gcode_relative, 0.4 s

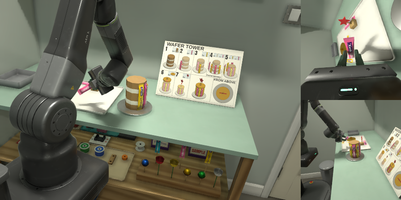R 473 159 123, 41 73 -54, 1 -60 -80, 23. Base. Camera -304 -429 561, 82 33 -46, 41 -91 9

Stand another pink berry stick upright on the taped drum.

G91 G1 X-6.3 Y-57.6 Z-0.8 A-9.4 B-12.4 C-2.5 S18.0
